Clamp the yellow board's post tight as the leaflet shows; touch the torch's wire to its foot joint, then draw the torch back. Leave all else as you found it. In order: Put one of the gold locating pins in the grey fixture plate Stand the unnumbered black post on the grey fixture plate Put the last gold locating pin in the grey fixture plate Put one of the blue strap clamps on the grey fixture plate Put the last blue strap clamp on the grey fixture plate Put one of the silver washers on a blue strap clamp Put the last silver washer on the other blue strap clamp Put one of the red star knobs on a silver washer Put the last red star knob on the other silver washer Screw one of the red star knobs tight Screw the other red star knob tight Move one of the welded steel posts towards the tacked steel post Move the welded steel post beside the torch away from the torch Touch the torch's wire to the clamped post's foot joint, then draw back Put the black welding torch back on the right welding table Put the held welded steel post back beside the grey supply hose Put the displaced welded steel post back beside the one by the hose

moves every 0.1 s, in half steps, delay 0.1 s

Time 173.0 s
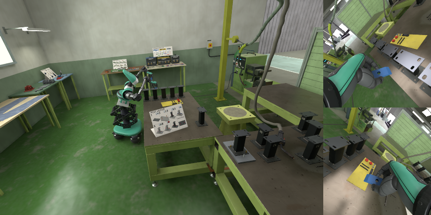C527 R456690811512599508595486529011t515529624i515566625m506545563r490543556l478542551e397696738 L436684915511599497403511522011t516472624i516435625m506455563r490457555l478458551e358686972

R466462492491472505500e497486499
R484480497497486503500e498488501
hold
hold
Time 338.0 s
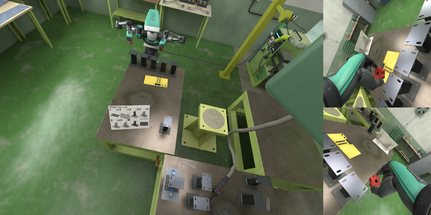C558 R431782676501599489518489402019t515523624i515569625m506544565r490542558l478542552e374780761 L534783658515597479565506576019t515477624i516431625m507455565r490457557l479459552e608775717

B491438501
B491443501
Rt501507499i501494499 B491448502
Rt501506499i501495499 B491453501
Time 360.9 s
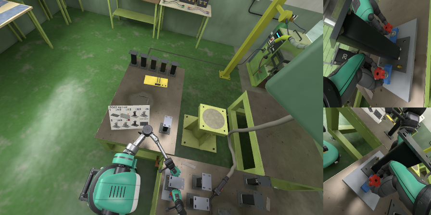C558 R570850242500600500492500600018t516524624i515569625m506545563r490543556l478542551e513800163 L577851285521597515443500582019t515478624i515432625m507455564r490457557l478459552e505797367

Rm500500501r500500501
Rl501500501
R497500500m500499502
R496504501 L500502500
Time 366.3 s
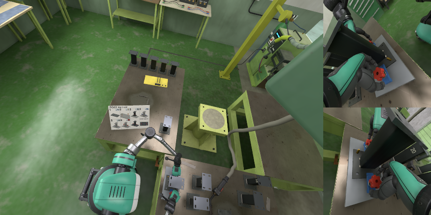C558 R570854243500600499557500582035t515512624i515581625m506543573r490541562l478540556e508789156 L577853286515599500501500600034t515487624i515419625m506457573r490459562l478460557e510798363

R499500498501410502500m500500501r500500502e518612512 L502500496496410512500l500500502
R500498497500406500500r500500502l501500502 L503496498495406511500r500500502
R497502500500402500500 L502500499493404510500l501500501
R498500501500404500500 L501498502491404509500l501500501
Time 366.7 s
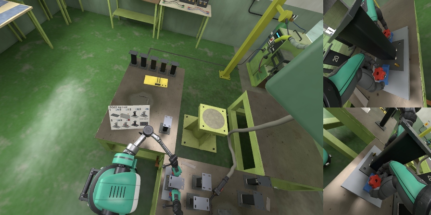C558 R570854243500600500497500600034t515513624i515581625m506543574r490541565l479540559e513805162 L578854286505600504441500581034t515487624i515419625m506456574r490459565l478461559e506796366

R498500501500412500500r500499501l500500501 L503500500490412507500r500501501e500492500
R498500501500428500500 L504498502493428505500
R498500501500458500500 L501500502497458502500r500501501
R500498500 L500498500
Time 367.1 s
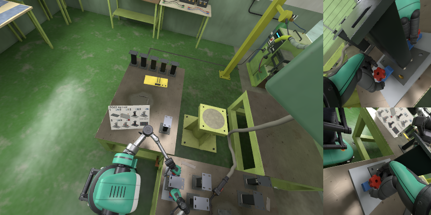C558 R569854243500600501450499587034t515513624i515581625m506543574r490540566l478539559e518808175 L578853286501600500410501544034t515487624i515419625m506456574r490460566l479461559e507795366

hold
hold
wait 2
Rt500504500i500496500 Lt500496500i500504500
R499500498500504500500t500510500i500490500 L497500500500504500500t500490500i500510500
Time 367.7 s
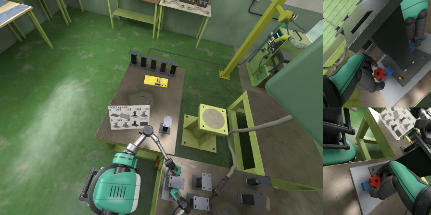C558 R569854243500600501449500586034t515513624i515581625m506543574r490540566l478539559e518808175 L578853286501600500410501543034t515487624i515419625m506456574r490460566l479461559e507795366

R500500500500518500500t500512500i500488500 L499500498500518500500t500492500
R500500500500536500500t500503500i500498500e486494463 L499500498500534500500t500496500i500504500r500500499
R500500500500558500500t500506499i500496499m500500498r500500498l501500498 L500500500500558500500t500502500i500501500r500499500
R500498500500578500500t502510498i501492498m500500497r500500497 L498500501500578500500t500501500
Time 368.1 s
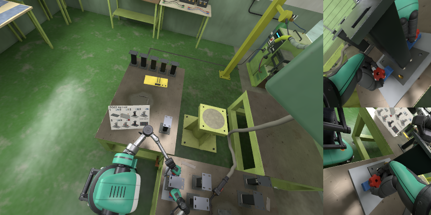C558 R570854243500600500460500592023t514520625i515572625m506543574r490540566l478539559e517807172 L578854285500600500415500553023t516480624i515428625m506456574r490460566l479461559e506796366

R500500500500590500500t503512498i501490498m500500497l501500497e467484426 L498500501498590501500t499494499i500507499m500500499
R498500501500594500500t503512498i501489498m500500497r500500497 L499498498498594501500t499488498i501513497m500500497r500500497l500500497
R498500501502594499500m500500497r500500497l501500498 L499498498500596500500t500485497i502517496
R498498501502594499500t502514498i501487498m500500497l500500498e477448467 L497498500500594500500m500500497r500500497l501500497
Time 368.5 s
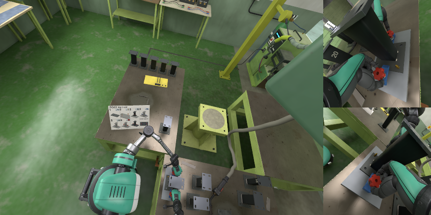C558 R570854243500600499517501599021t514521624i515571625m506543570r490540563l479540557e511804159 L578854286500600500458500591024t515481624i515427625m506456573r490459565l479460559e509797365

R498498501502592499500m500500497r500500497l500500498 L497498500500592500500i502515497m500500497r500500497l501499498
R498498501500592500500t502514497m500500497l500500498e496472498 L498498501500594500500t500487498i502513498m500500497l501499498
R500500500500596500500t502515497i501489498m500500497r500501497l500501498e507512510 L498498501500598500500t500489498i501512498m500500497r500500497l500500498
R501498502499602498500 L498498501500600500500t500494499i501507499m500500497r500500497l500500498
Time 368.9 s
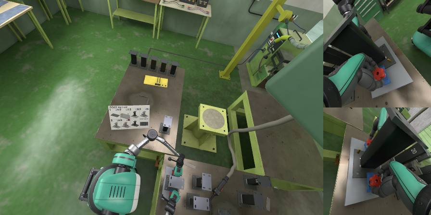C558 R570854243499600500572501569018t514523624i515568625m507543567r490540559l479540554e508796154 L578854285500600500521500598023t515481624i515427625m506456569r490459561l479460555e518799356

R503498500500596497500t503514497m500501498r500501498l500501498 L498498501500594500500i501508499m500500497l500500498
R503498500499580498500 L498498501500580500500t501491499i502509499m500500497r500499498l500499498
R500498500499548498500 L498498501503548500500t501489499i502511498m500499498r500499498
R501498502t502512497i501491497m500501499r500501499l500501499 L500498500503520500500t501487498i502512497m500499498l500499499
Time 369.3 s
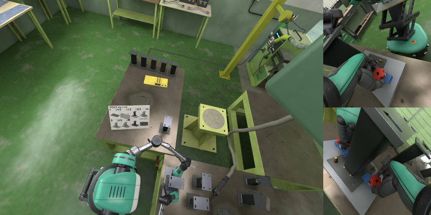C558 R570854243500600501600500508018t514523624i515568625m507544564r490541557l478541552e512798161 L577854285500600499578501562024t515482624i515428626m506456564r490459558l479459552e529801341

R501498502497504500500i501492498 Lt500492499i501507499r500499499l500499499
Rt502511498r500502499 Lt500493499i501506499
Rt503514497i502491498 Lt500491499i501508499m500500501
R500498500t502507499i501495499 Lt500496499i501504499m500500501
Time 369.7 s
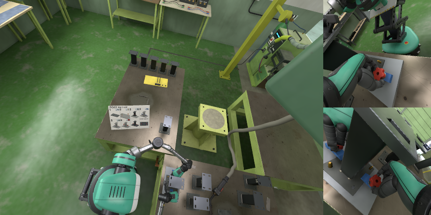C558 R570854243500600500600500504019t514523624i515568625m506545563r490542556l478542551e512797162 L577854285500600500581500559025t515481624i515428626m506455563r490458557l478458551e530801340

R500498500500498500500t500501500i499500500r500499500 Lt501500500i500501500m499500500
R500498500500496500500t500499500i500501500 L500498500499498498500t500501500i500499500m500500499
R500498500500494500500t500498500i500502500 L501498502499496498500t500502500i500499500
R500500500500488500500t500498500i500502500 L500498503500490500500t500502500i500498500
R500500503500476500500t500498500i500503500 L498500501500484500500t500503500i500498500
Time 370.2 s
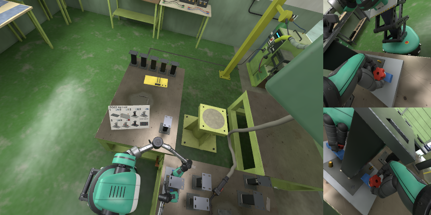C558 R570854243500600500600500507022t514520624i515570625m506545563r490542556l478542551e512798161 L578853286500600500579500561028t515483624i515425626m506455563r490458557l478458551e529801341

R500500503500456500500t500492500i500509500m500499504r500499502l500499503 L500500500500470500500t500505500i500493500m500501504r500501502l500501501
R500498500500430500500i500509500m500498507r500499506e480502465 L500500500500454500500t500503500i500494500m500502507r500503504l501503503e479496537
R499500498500412500500m500498507r500499505l501498506 L499500498500442500500i500496500m500501509r500501506l501503504
R499498498500406500500t501499500m500500506l501499503 L499500498500438500500r500500505l501501505
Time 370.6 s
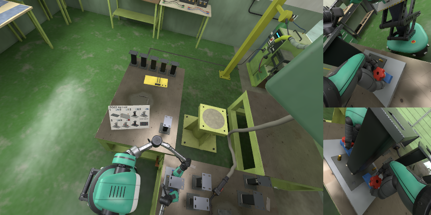C558 R570854243500600500591500542033t514513624i515579625m506544568r490540560l478541554e509799156 L578854286500600500562500578034t515487624i515419626m506457568r490460560l479460553e526800348

R498498501500404500500i500501500m500500504r500500502l500500503 L500498500500438500500m500499504r500500503l500500504
R498498501502404499500m500500503r500500502l500500502 L498498501499438498500r500500502
R500500500503402500500 L500498500497436500500m500500502r500500502l500500502e458492545
R499500498501400502500m500500501r500500502 L500498500497434500500m500500501l500500502
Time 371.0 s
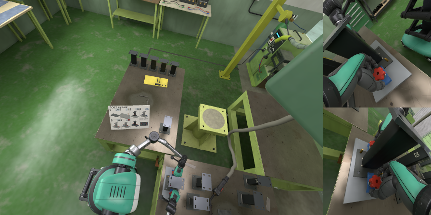C558 R570854243500600499553501585034t515513624i515580625m506543573r490540563l478540557e508802155 L578854285500600501529499596034t515487624i515419626m506456573r490460564l479461558e520800355

R498498501501396502500r500500502l500500501 L501498502500432500500r500500502
R496500501500394500500 L500502503500432500500
R498498501500398500500r500500502e539506585 L500498500499434498500
R497498500500412500500l501499501 L500498500499444498500
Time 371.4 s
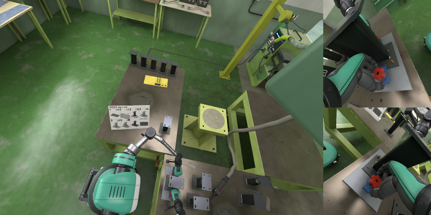C558 R569854243500600500485500599034t515513624i515580625m506543574r490540565l478540559e514809165 L578854286500600500483500598034t515487624i515419626m506457574r490460566l478461560e512799362

R497498500500430500500 L499498498500456500500e482490513
R499498498500460500500 L500498500500474500500
hold
hold
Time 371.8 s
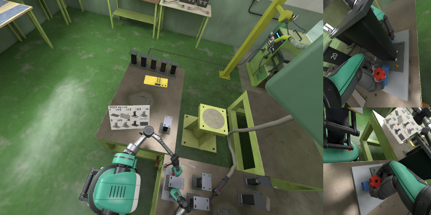C558 R569854243500600501441499580034t515513624i515580625m506543574r490540566l479539560e519808179 L578853285500600500453500588034t515487624i515419626m506456574r490460566l478461560e508798365

hold
Rt500501500i500499500
Rt500506500i500494500 Lt500494500i500506500
R500498500500502500500t500512500i500488500 L498500501500502500500t500488500i500512500
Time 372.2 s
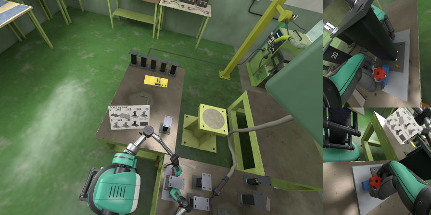C558 R569854243500600501440500580031t515514624i515579625m506543574r490540566l479539560e519808179 L578854286500600500452500588033t515486624i515420626m506456574r490460566l478461560e508798365

R500500500500506500500t500504500i500497500 L500500500500506500500t500488500i500512500
R500500500500512500500t500508499i501493499m500500498r500500498l500501498 L500500500500510500500t500496499i500504499r500500499
R498500501500524500500t501511498i502490498m500500497r500500497l500500497 L499498498500516500500t500492498i501508498m500500498r500500498l501500498
R500498500500538500500t501513497i502488498m500500497l501500497 L497498500500526500500t501489497i502511497m500500497r500500497
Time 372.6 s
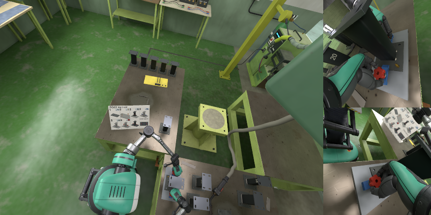C558 R569854243500600500447500585020t515521624i516569624m507543572r490540565l479539558e518809176 L578854286500600500458500591019t515478624i515429625m506456574r490460565l479461559e508798365

R500498500500566500500t502515497i501489498m500500497r500500497l501500497e476498431 L499498498500546500500t500494499i501506499m500500497r500500497l501500497
R500498500500592500500m500500497r500500497 L499498498500566500500i500504499m500500497r500500497
R500498500500608500500m500500497l500500498 L497498500500576500500m500500497r500500497l500500498
R500498500502608499500m500500497r499500497l500500498e462472426 L497498500500576500500m500500497r500500497l500500498
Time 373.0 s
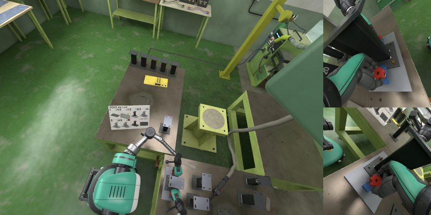C558 R570854243500600499501501600018t515523624i516568625m507543568r491540561l479539555e512808162 L578854286500600500497500600018t516477624i515430625m506456570r490460562l479461556e514800360

R500498500502604499500m500500497l500500498 L497498500500572500500m500500497l500500498e546500455
R500498500502598499500 L500498500500570500500
R500498500500594500500m500500497r500501498l500501498e490472485 L500498500500568500500t500494499i501506499m500500497r499499498l500499498
R498498501500596500500e500510500 L497498500500568500500t500495499i501505499
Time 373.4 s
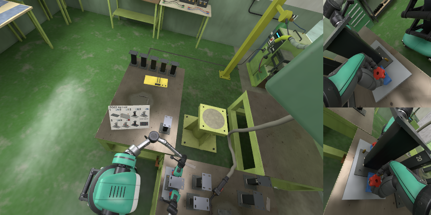C558 R570854243500600499564500577018t515523624i516568625m507543565r490540559l479540553e508800154 L578854285500600499544501590018t516477624i515430625m506456566r490460559l479460554e523800351

R500498500500602500500 L497498500503570500500t499493499i501506499m500499498
R501498502502598499500i501489497m500501499r500501499l500501499 L497498500503568500500t500492499i502508499m500499498r500499499l500499499
R503498500500588500500 L498498501502560499500t500490498i501509498r500499498l500499498
R501498502500560500500 L498498501500542500500t500488497i501509498e518494467
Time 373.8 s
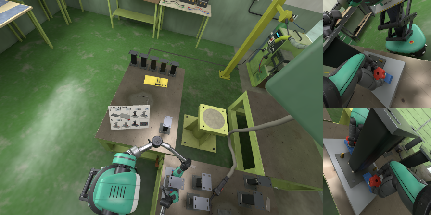C558 R570854243500600501596500529018t514523624i516568625m507544563r490541557l478541551e509802156 L577854285500600500576500564019t515478624i515431625m506455564r490459558l478459553e528801343

R501496502497530500500m500501499r500501499 Lt500486497i501510498r500499499
Lr500498499
Lm500500499
R500498500
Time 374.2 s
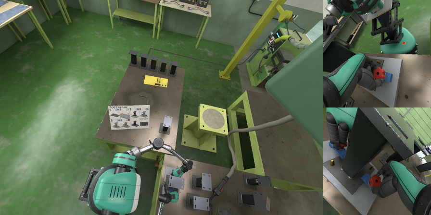C558 R570854243501600500600499510018t513523624i515568625m507545562r490542556l478541551e512802160 L577854285500600500584500554018t515477624i515432625m506455563r490457556l478459551e531800339

Rt503509499i501493499 Lt500491498i501507498
R500496500t500502500i500498500 L500500500t500498500i500502500m500500501r500501500
R499496498501498502500t500499500i500501500 L500498500500498500500t500501500i500499500m500500501
R499498498501496502500t500499500i500501500 L500498500500494500500t500502500i500499500
R499498498500490500500t500498500i500502500 L500500500502490499500t500502500i500498500
R500500500498480501500t500498500i500502500 L500500500502480499500t500502500i500498500
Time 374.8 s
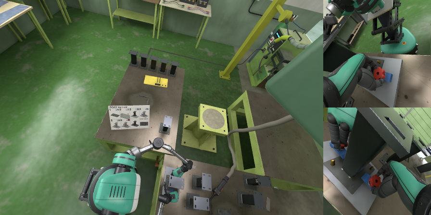C558 R570854243500600501599500511021t513521624i515570625m507545562r490542556l478541551e512803160 L577854285500600500583501555021t515479624i515430625m506455563r490458556l478459551e531800339

R500500500498462501500t500493500i500507500m500499503r500499502l500499501 L500498500500462500500t500506500i500492500m500501503r500501502l500501501
R498500501500438500500t501491500i500511500m500499506r500497503l501497503e481502470 L500498500500436500500t500508500i500489500m500501506r500501504l501503503
R497498500500416500500i500508500r500499506l500498505 L500500500499416498500m500501507l501502505
R497498500500406500500t501497500m500500506 L500498500499406498500t500503500i500496500m500500506r500501506e445494574
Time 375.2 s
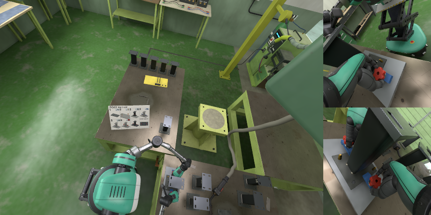C558 R570854243500600500590500543033t514514624i515579625m507544566r490540559l479539553e509803155 L578854285500600501561499579032t515485624i515420625m506456568r490459559l478461553e525800348

R500498500502402499500t501500500m500500506r500499503l500500502 L500498500497402500500m500500505
R500498500503402500500r500500502l501500502 L500498500497402500500i500501500r500500504l500500502
R500500500501402502500m500500503r500500502 L501500502499402498500r500500502
R498500501501402502500r500500502 L501498502500402500500r500500502l500500502e446486545
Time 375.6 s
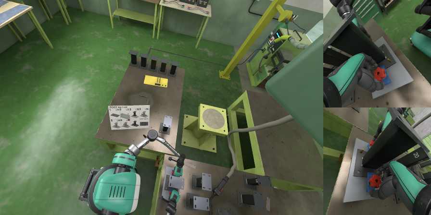C558 R569854243500600499544500590035t515512624i515581625m507544573r490540563l479539557e509808156 L578854285500600500498500600034t515487624i515419625m506457574r490460564l479461557e513799361

R498500501501402502500r500500502l500500502 L500498500499402498500
R497498500502404499500 L499498498499404498500l500500502
R496498501500406500500 L499498498499408498500
R497500500500410500500l500500501e533492584 L500498500499412498500
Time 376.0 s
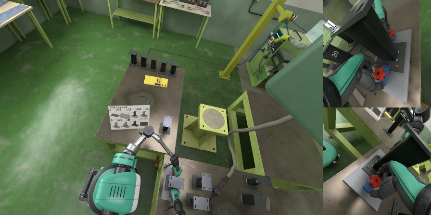C558 R569854242500600500487500599035t515512624i515581625m507544574r490540565l479539559e513811164 L578854286500600500443499582034t515487624i515419625m506457574r490460566l478461559e507797366

R498500501500420500500 L501498502499420498500
R500500500500438500500 L501498502500438500500
R498498501497466500500 L500498500500466500500
hold
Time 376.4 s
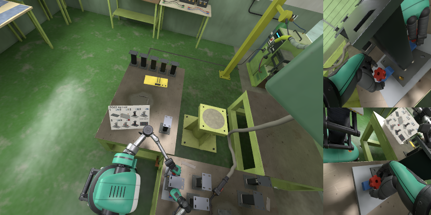C558 R569854243500600501435499576035t515512624i515581625m507544574r490540566l479539559e519810182 L578853286500600499408500539034t515487624i515419625m506457574r490460566l478461559e507796365

L500500500
hold
R500500500
hold
Rt500504500i500495500 Lt500496500i500505500
R500500500500502500500t500510500i500490500 Lt500490500i500510500
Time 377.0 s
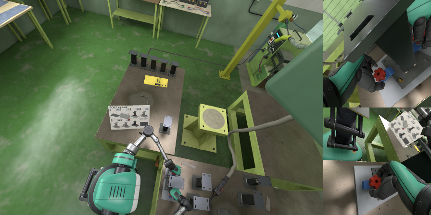C558 R569854243500600500434500575035t515512624i515581625m507544574r490540566l479539559e519809182 L578853286500600499407501537034t515487624i515419625m506457574r490460566l478461559e507796365

R500500500500504500500t500512500i500488500 L498500501500502500500t500492500
R500500500500508500500t500503500i500498500 L498500501500506500500i501504500
R499500498500512500500t501506499i501494499m500500499r500500499l500501499 L500500500500514500500t501492499i501507499m500500497r500500497l501499498
R498500501500522500500t501511498i501490498m500500497r500500497l501500497 L502498499500524500500t502487497i502511497l501499497
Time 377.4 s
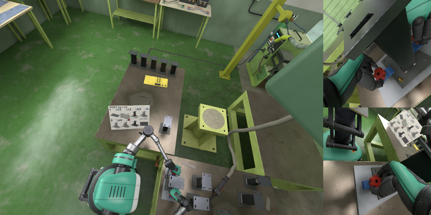C558 R569854242500600500437500577022t515520625i515571625m507544574r490540566l479539559e519810180 L578854286500600499408500539022t515480624i515428625m506457574r490460566l478461559e507797366

R500500500500538500500t501513497i501488497l501501497e488504455 L500498500500538500500t501488497m500500497r500500497e493496505
R500498500502562499500t502515497i501488498m500500497r500500497 L500498500500562500500t500485497i501511498m500500497r500500497l501500498
R500498500502582499500i501490498m500500497r500500497l501500498 L499498498500582500500m500500497r500500497l500500498
R500498500502592499500t502511498i501493499m500500497l500500498e464498418 L499498498500592500500t499487498m500500497l500500498
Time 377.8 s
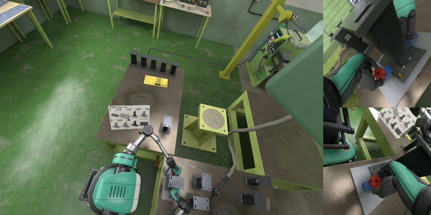C558 R569854243500600499458501591018t514522624i515568625m507544571r490540563l479540556e517811173 L578854286500600500421500561018t516477624i516432624m506457570r490460562l479460556e506796366

R501498502501594502500t502512498i501490498m500500497r500500497l500500498 L500498500500594500500m500500497r500500497l500500498
R500498500500596500500t502514497i501489497m500500497r500500497l500500498 L500500500500596500500m500500497l500499498
R500500500502598499500t503515497i502488497m500500497l500501498e473468448 L499500498498600501500
R500500500502600499500t503514497i502489497m500500497r500501498l500501498 L499500498498602501500m500499497r499499498l500499498
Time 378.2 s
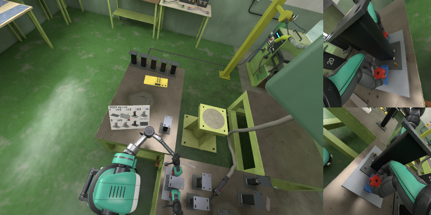C558 R569854243500600499529501596018t514523624i515568625m507544566r491540559l479540554e509807156 L578854286500600501481499598017t516476624i515431625m506457566r491460559l479460553e513798361

R502500499502598499500t503513497i501489497m500500497l500501498e490482483 L497500500498600501500e560504440
R500498500500600500500m500501498r499501499 L497500500500600500500
R500498500500602500500 L497500500500602500500t499489497m500499499r500499499l500499499
R502498499499596498500t503513497i502487497r499501499l500501499 L500500500501596502500
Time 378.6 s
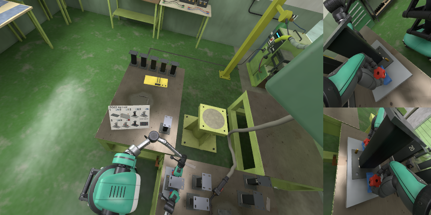C558 R569854243499600500578500563018t514524624i515569625m507544563r490541557l479541552e507805154 L578854285500600500540500592017t516476624i515431625m506456563r490459557l478459552e522799352

R502498499499582498500 L498500501501582502500t499490498i502510498r500498499e543498430
R502496499497556500500 L497500500503556500500i502511497
R502496499497526500500r500502499 Lt499489498i502512497
R502498499497508500500 Lt499492498i501508498
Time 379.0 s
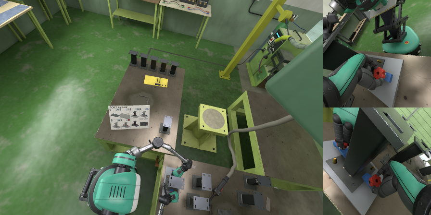C558 R570854242500600501599500511018t515524624i516568625m507545563r490542556l478542551e512804160 L578854285500600500584500555018t515477624i516432625m506455563r490457556l478458551e531799339

Rt502509498i500492498 L500498500500502500500t499496499i500503499
Rt502511498i501491498 Lt500494499i501505499m500500501
Rt502512497i501489497 L500500500500500500500t500496499i501504499
Rt502514497i501488497 Lr500500501l501501501
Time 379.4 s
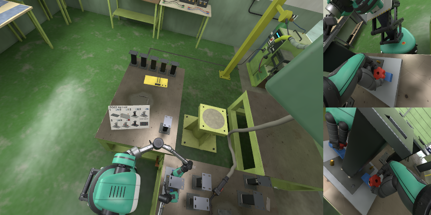C558 R570854242500600500600500509019t515523624i516568625m507545563r490543556l478542551e512804160 L578854285500600500584500554019t515477624i516431625m506455563r490457556l478458551e531800338

Rt502511498i501491498 Lt499495499m500501501
Rt501505499i501496499 Lt500498500i500502500
R500496500500498500500t499500500i501500500 Lt500500501i500500501m500500499r500500499l500499499
R500498500500496500500t500499500i500501500 L497498500500496500500t500501500i500499500m500499499
R498498501500494500500t500499500i500502500 L497500500500494500500t500502500i500498500
